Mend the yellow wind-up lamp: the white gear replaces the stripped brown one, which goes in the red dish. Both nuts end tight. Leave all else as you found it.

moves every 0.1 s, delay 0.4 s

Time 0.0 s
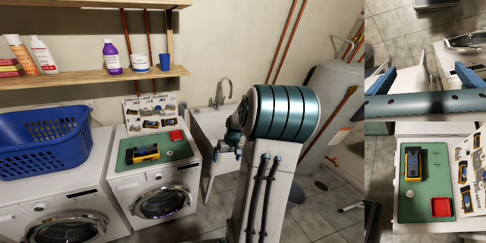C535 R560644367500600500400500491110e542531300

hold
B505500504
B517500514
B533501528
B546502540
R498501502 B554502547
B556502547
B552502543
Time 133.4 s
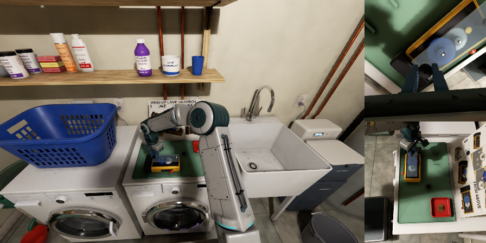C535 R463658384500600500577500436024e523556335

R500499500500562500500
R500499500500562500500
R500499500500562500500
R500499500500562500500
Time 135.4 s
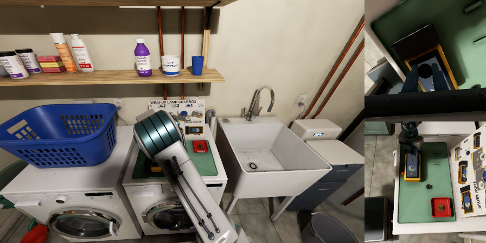C535 R463658384500600500543500590024e488553312

R500499500500492500509
R500499499500481500500
R501500500500463500500
R501500500500448500500
R500500500500440500500
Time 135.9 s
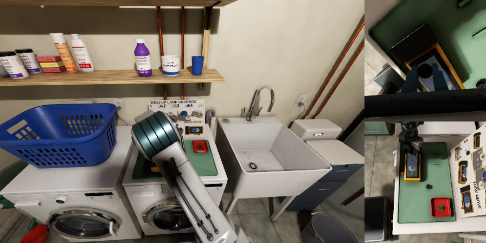C535 R463658384500600500544500590038e488553313

R500500500500438500500
R500500500500438500500
R501499500500438500500
R501500500500438500500
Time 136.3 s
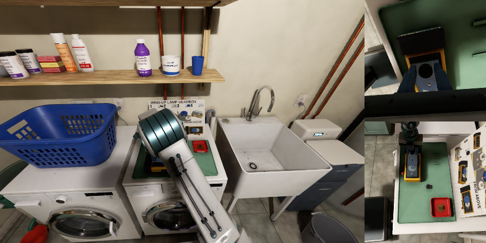C535 R463658384500600500498500600033e491552315

R501500500500438500500
R500500500500438500500
R500500500500438500500
R500500500500438500500
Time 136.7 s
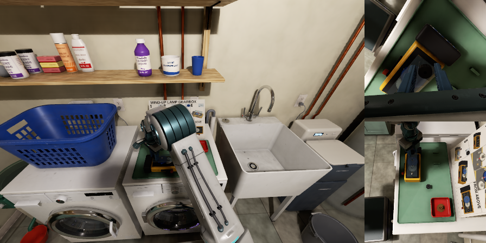C535 R463658384500600500414500551033e500551320

R500500500500439500500
R501500500500439500500
R501500500500438500500
R500500500500438500500
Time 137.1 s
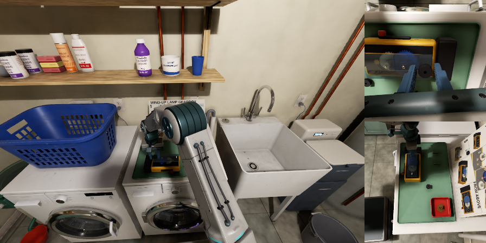C535 R463658384500600500407500464033e507551324

R500500500500438500500e519506513
R500500500500438500500
R501500500500438500500
R500500500500438500500
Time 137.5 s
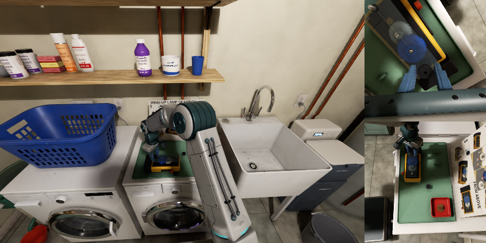C535 R463658384500600500470500405033e513552328

R500500499500438500500
R500500500500438500500
R501500500500443500500
R500500500500463500500
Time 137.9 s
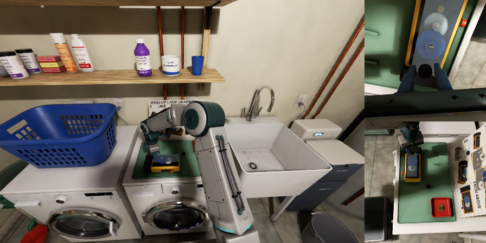C535 R463658384500600500546500411033e519554332

hold
hold
hold
R500500500500508500481
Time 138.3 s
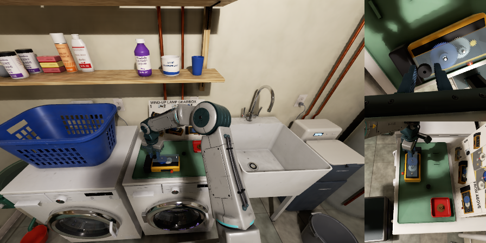C535 R463658384500600500598500479033e526558337

R500500500500519500500
R500500500500537500500
R500500500500553500500
R500500500500561500500
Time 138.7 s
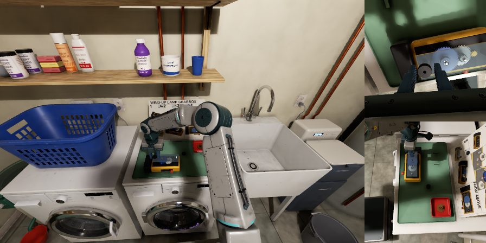C535 R463658384500600500600500492033e526559337

R500500500500562500500
R500500500500562500500
R500500500500562500500
R500500500500562500500
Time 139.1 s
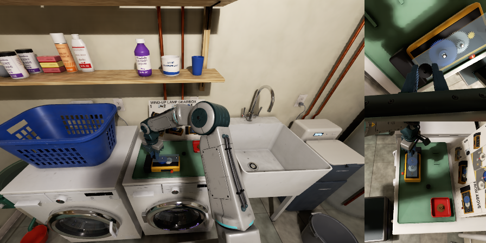C535 R463658384500600500577500436024e521555334

R500500500500562500500
R500500500500562500500
R500500500500562500500
R500500499500562500500
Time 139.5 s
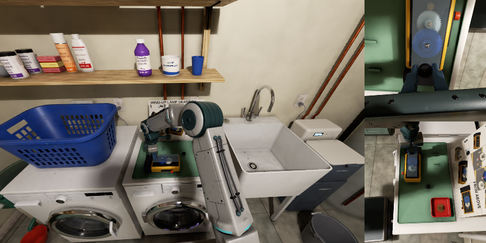C535 R463658384500600500509500400024e516553330

R500500499500562500500
R500500499500561500500
R500500499499561500500
R500500499499562500500
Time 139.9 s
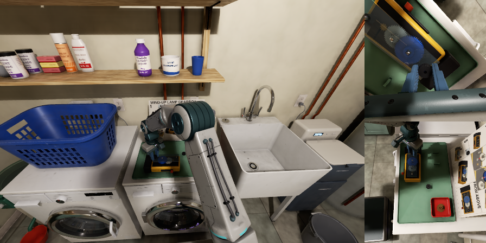C535 R463658384500600500420500440024e507551324

R500500499500562500500
R500500499500562500500
R500500499500562500500
R499500499500562500500
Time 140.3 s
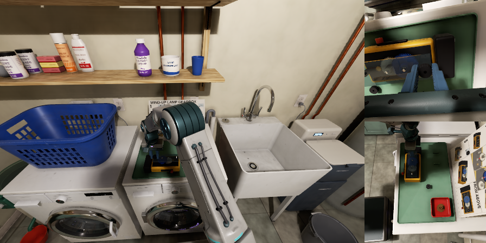C535 R463658384500600500403500524024e501551320

R499500500500562500500
R499500500500562500500
R499500500500558500500
R499499500500537501500
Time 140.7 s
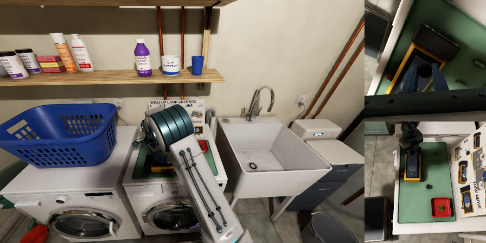C535 R463658384500600500459500591024e494552316

hold
hold
hold
R499499500500492500514
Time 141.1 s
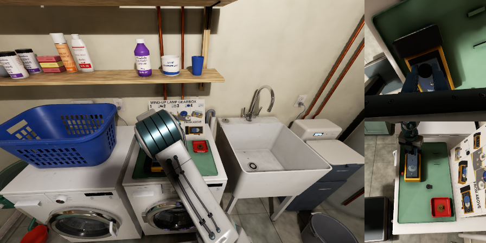C535 R463658384501600500541500591024e488553312

R499499500500481500509
R499500500500464500500
R501500500500450500500
R501500500500442500500
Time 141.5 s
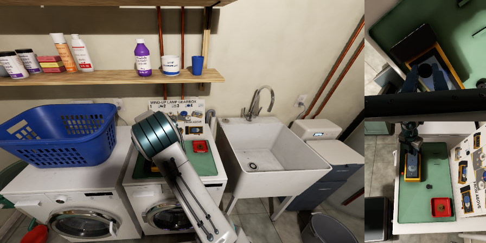C535 R463658384501600500544499590024e488553312

R501500500500441500500
R501500500500441500500
R501500500500441500500
R500500500500441500500
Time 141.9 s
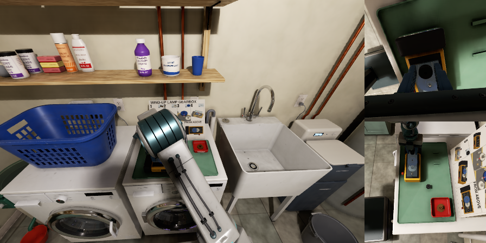C535 R463658384500600500489500599033e493552315

R500500500500442500500
R500500500500442500500
R501500500500441500500
R501500500500441499500
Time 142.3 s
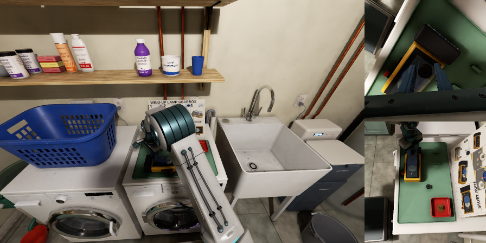C535 R463658384500600501417500556033e499551319

R500500500500441499500
R499500500500442500500
R500500500500442500500
R501500500500441500500
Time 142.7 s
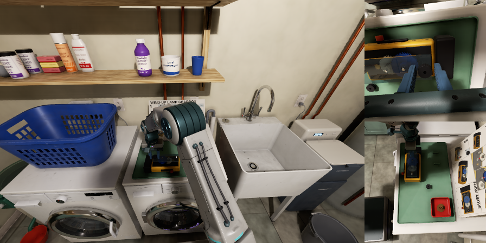C535 R463658384500600500401500486033e504551322

R501500500500441500500
R500500500500442500500e518506513
R500500499500442499500
R500500500500441500500
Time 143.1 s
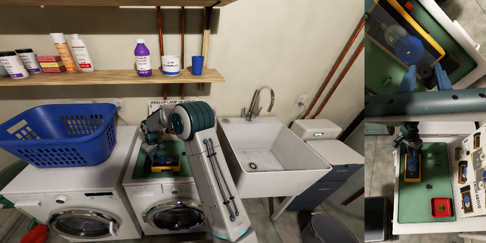C535 R463658384500600500446500416033e511552326

R500500500500441500500
R501500500500441500500
R500500500500441500500
R500500500500442500500
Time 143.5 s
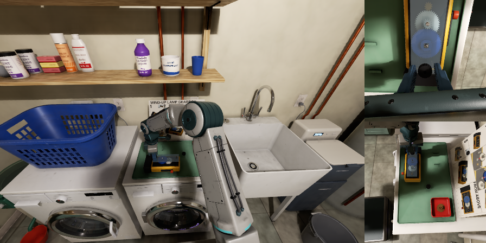C535 R463658384500600500538500407033e519554332

R500500500500446500500
R500500500500465500500
R500500500500486500500
hold
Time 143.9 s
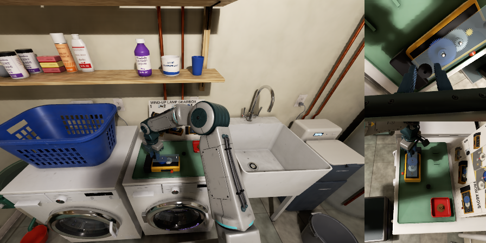C535 R463658384500600500591500458033e524557336

hold
R501500500500509500481
R500500499500520500500
R500500499500537500500
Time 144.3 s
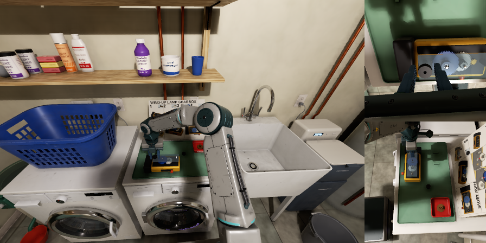C535 R463658384500600500600500509033e528560338

R500500499500552500500
R500500499500560500500
R500500499500562500500
R500500499500562500500
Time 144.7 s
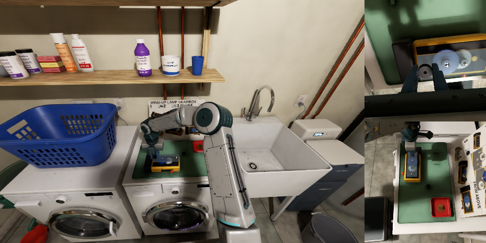C535 R463658384500600500599500490024e526558337

R500500500500562500500
R500500500500562500500
R499500500500562500500
R499500500500562500500
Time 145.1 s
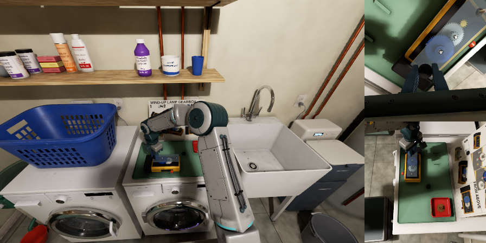C535 R463658384500600500557500418024e519554332

R499500500500561500500
R499501500500561500500
R499501500500562500500
R499501500500562500500
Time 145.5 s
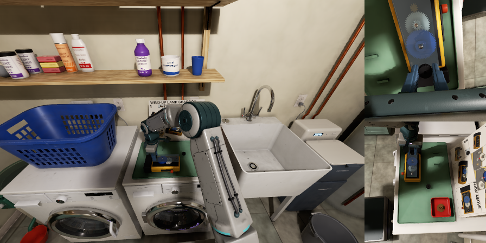C535 R463658384500600500482500402024e514553329

R499501500500562500500
R499501500500562500500
R499501500500557500500
R499501500500537500500
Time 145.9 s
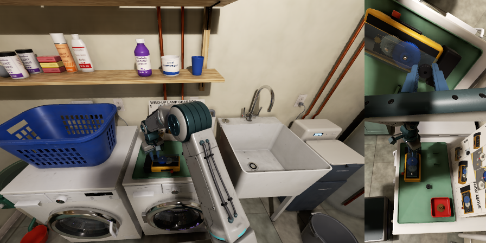C535 R463659384500600500412500452024e507551324

hold
hold
hold
R500501500500508500500
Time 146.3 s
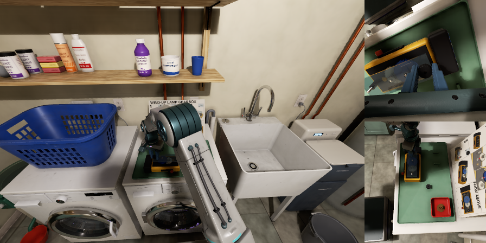C535 R463659384500600500407500537024e500551320

R499501500500516500500
R499501500500519500500
R499501500500520500500
R499501500500520500500
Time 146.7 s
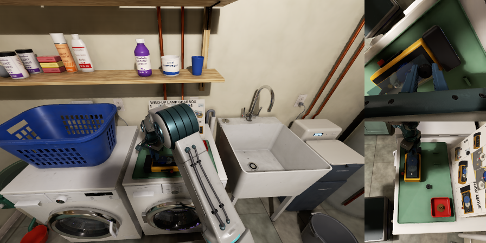C535 R463659384500600500413500549024e499551319

R499501500500520500500
R500501500500520500500
R499501500500519500500
R499501500500515500500
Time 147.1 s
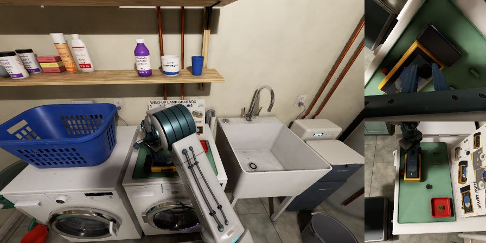C535 R463659384500600500428500570024e497551318

R499501500500510500500
R499501500500507500500
R499501500500507500500
R500500500500499500500
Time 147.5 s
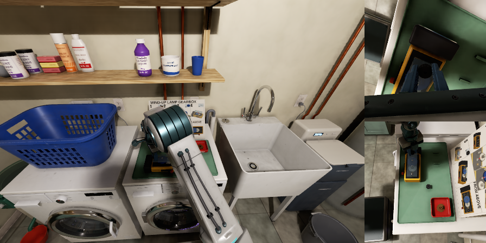C535 R463659384500600500453500588024e495552317

hold
hold
hold
hold
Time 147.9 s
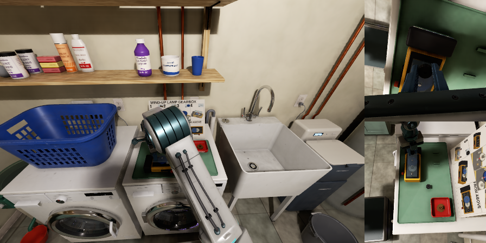C535 R463659384500600500463500593024e494552316

R500500500500508500500
R499501500500516500500
R499501500500521501500
R499501500500520501500
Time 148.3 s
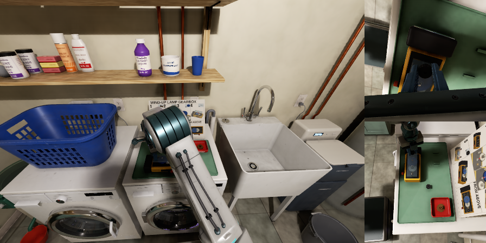C535 R463659384500600500460500592024e494552316

R499501500500513500500
hold
hold
R500500500500500500500
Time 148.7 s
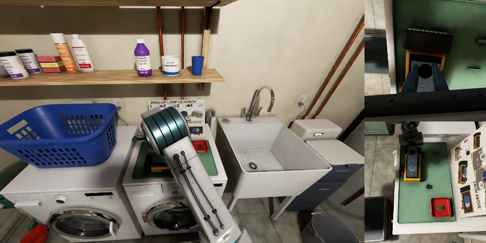C535 R463659384500600500480500598024e493552316

hold
hold
hold
hold
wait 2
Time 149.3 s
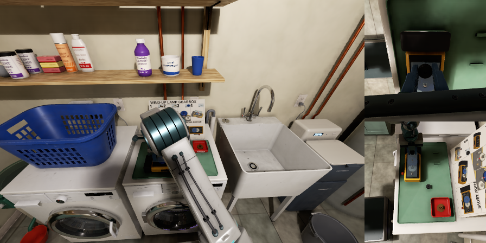C535 R463659384500600500487500599024e492552315

hold
R500500500500500500518
hold
hold
R499500500500501500500
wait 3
R501499500500494500500
R501497500500484500500
R500493500500473500500
R500489500500465500500
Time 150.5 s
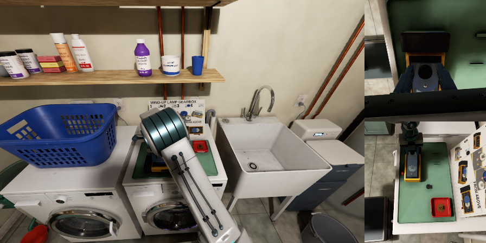C535 R463659384500600500488500599042e492552315

R505487503500461500500
R513486507500460500500
R524486513500460500500
R535487519500459500500
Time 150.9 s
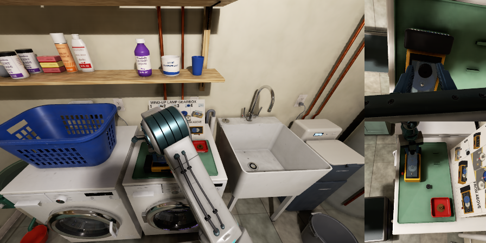C535 R463657384500600500461500592042e495551316

R543491523500459500500
R545495525500459500500
R545501525500460500500
R545507524500460500500
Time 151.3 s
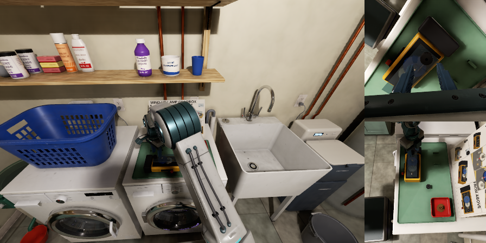C535 R468652387500600500421500562042e502548318

R543516523500459500500
R540525521500459500500
R531532517500461500500
R521536511500465499500
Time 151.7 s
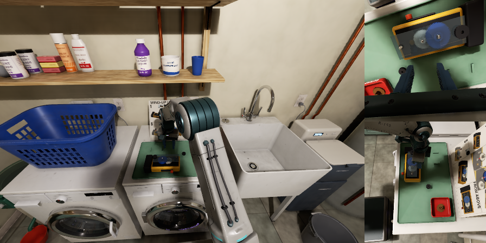C535 R489650398500600500400500500042e517549326

R511532506501471499500
R504524503500479500500
R502513501500488500500
R500505500
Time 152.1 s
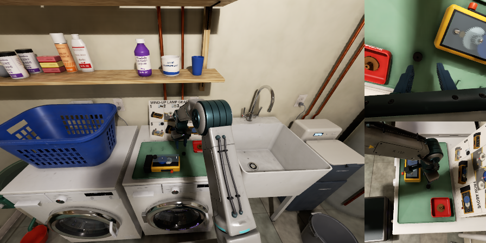C535 R504661406500600500416500445042e526556335

hold
hold
R501502500500500500496
R501509500
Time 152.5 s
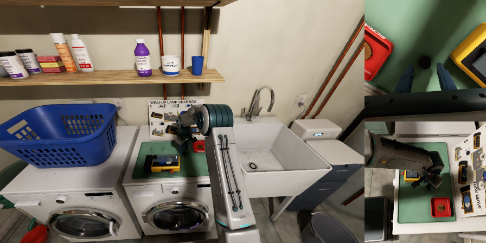C535 R506670407500600500434500425042e528560338

R501516500
R501518500
R500514500
R500507500
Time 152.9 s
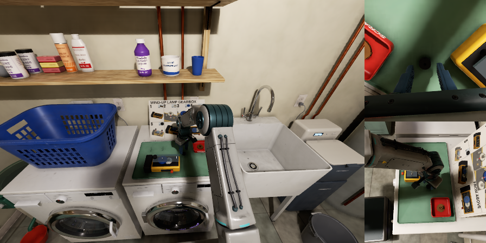C535 R506670407500600500434500425038e528560339

R500502500
hold
hold
R500500500500500500462
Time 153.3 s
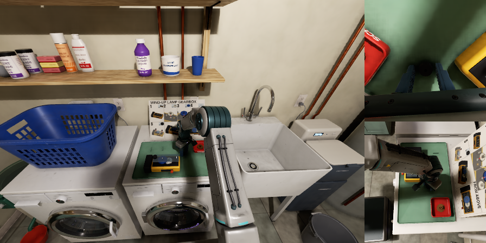C535 R506676407500600500434500425038e528563341

hold
hold
hold
R500497500500493500500
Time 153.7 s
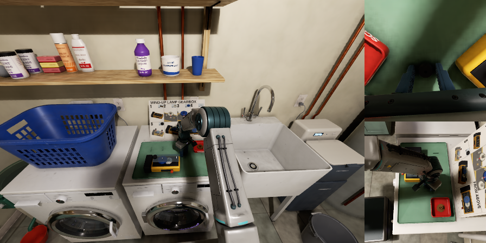C535 R506677407500600500434500425035e528563341

R500492500500480500500
R500485500500466500500
R500478499500454500500
R499472497500448500500
R497466493500446500500
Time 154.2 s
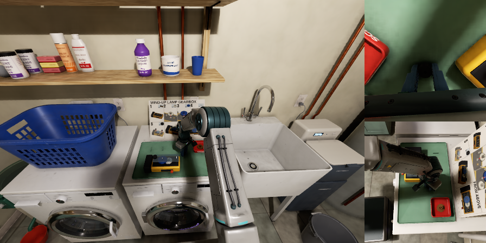C535 R506676407500600500439500421024e529563341

R495463489500445500500
R492464484500445500500
R489470478499445500500
R486477472499445500500
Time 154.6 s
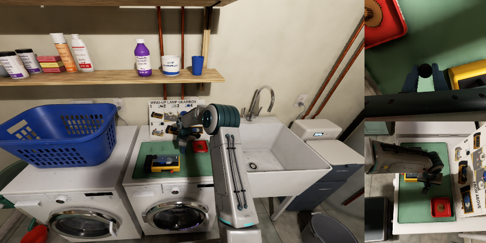C535 R505666406500600500502500400024e536558338

R485485469499448500500
R485494469500452500500
R487503474500461500500
R490509482500471500500
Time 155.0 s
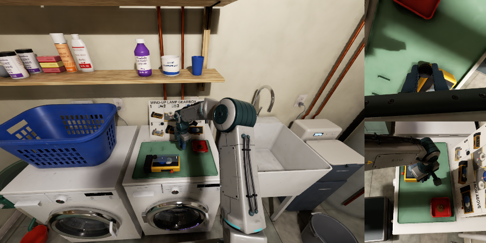C535 R502654400500600500566500425024e541553333

R494510489499483500500
R498508496499492500500
R500505499
hold
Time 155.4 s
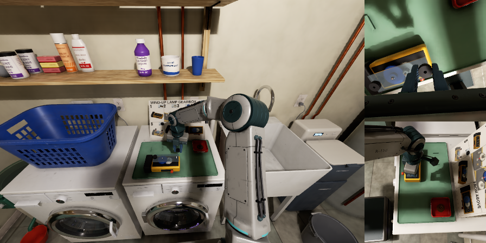C535 R496650388500600501599500484024e545548328

hold
hold
R500501499
R500503498
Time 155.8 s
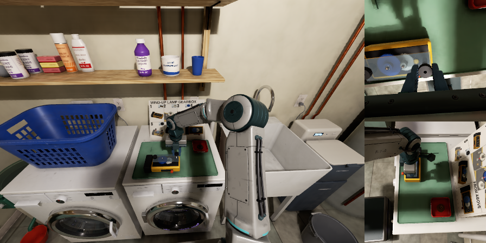C535 R495654385500600500600500500024e545549329

R499504498
R500505499
R500505500
R500505500
R500505500
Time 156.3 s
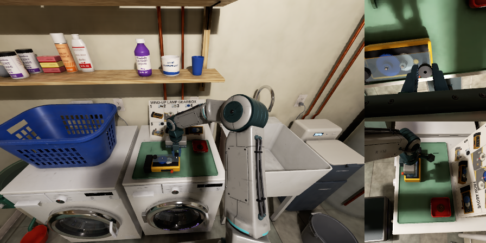C535 R495654385500600500600500500024e545549329

R500504500
R500503500
R500502500500500500500
hold
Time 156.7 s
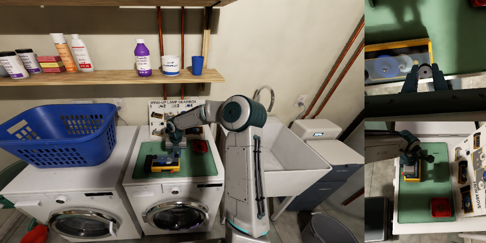C535 R495657385500600500600500500024e545550330

hold
R500500500
hold
hold
hold
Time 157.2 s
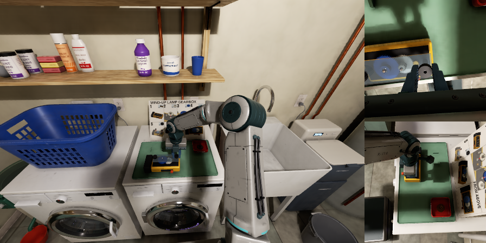C535 R495657385500600500600500500024e545550330

R500501500500525500500
R500502500500550500500
R500502500500561500500
R500502500500562500500
R500501500500562500500
R500501500500562500500
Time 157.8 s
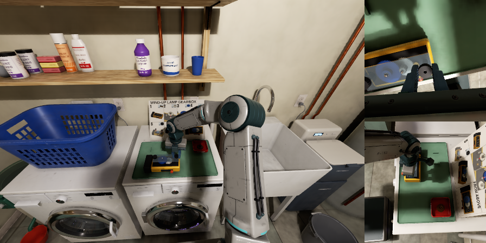C535 R494657385500600500597500477024e543550330

R500501500500562500500
R500501500500562500500
R500501500500562500500
R499501500500562500500
